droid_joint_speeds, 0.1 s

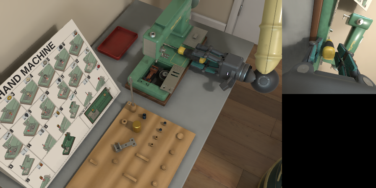R joints 110 21 38 126 10 103 50, 745 -119 67, 97 -24 -7, 7 -2 100, 47. Torso joints 531. Base. Camera 727 605 840, 17 -54 -82, -96 -29 -1

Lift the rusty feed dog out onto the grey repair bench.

[-0.04, -0.06, 0.06, 0.20, 0.06, 0.26, 0.03, 0.58, 0.000, 0.000, 0.000, 0.00]
